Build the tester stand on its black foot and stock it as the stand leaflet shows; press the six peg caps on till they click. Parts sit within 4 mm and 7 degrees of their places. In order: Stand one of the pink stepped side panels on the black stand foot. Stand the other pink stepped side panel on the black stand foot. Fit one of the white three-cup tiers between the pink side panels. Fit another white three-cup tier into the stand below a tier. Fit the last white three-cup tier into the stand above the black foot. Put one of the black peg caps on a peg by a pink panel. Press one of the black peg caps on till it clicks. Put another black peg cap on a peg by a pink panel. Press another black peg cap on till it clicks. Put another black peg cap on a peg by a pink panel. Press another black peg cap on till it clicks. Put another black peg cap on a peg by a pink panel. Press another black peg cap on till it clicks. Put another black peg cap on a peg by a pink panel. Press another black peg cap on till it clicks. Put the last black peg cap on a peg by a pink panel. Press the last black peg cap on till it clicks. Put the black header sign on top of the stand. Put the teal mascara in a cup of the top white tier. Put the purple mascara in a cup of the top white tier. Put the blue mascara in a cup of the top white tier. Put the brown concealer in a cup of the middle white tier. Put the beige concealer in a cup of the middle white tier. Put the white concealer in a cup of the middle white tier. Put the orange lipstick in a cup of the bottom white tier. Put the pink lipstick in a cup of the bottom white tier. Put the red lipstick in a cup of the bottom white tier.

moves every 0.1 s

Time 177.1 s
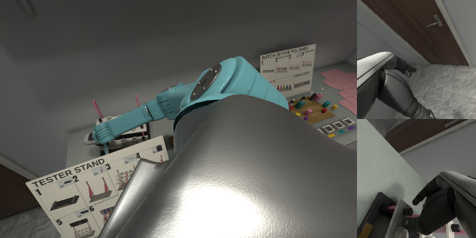C549 R405664351501593538400498508017t516523624i515568625m506543574e493586339 L376548206500600500595500467096t515512623i521394624m504394625e404548144 E429550

R486494503
R484499503
R490504502
R496506501
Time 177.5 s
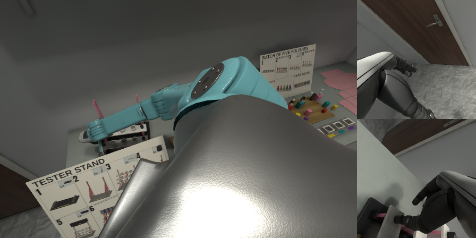C549 R400663352501593538400498508015t516526624i515568625m506543574e489585337 L376548206500600500595500467096t515512623i521394624m504394625e404548144 E429550

R500507500
R501509500t500501501
R501511501
R502511502t503502501
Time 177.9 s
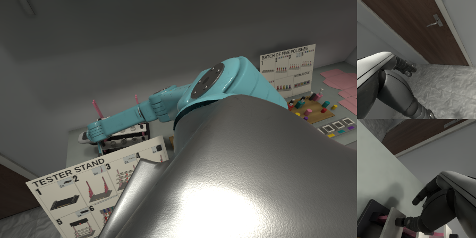C549 R399664352501593538400498508016t512524624i515568625m506543574e487586337 L376548206500600500595500467096t515512623i521394624m504394625e403548144 E429550

R503511503
Rt506503500
Rt507503500
Rt508503500
R502510504t508503500
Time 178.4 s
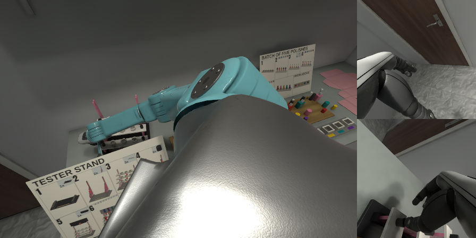C549 R399664352502593538400498508015t511525624i515568625m506543574e486586336 L376548206500600500595500467096t515512623i521394624m504394625e403548144 E429550

R503505503t509504500e502498502
R504499502t509504500
R504490502t509502500
R505483500
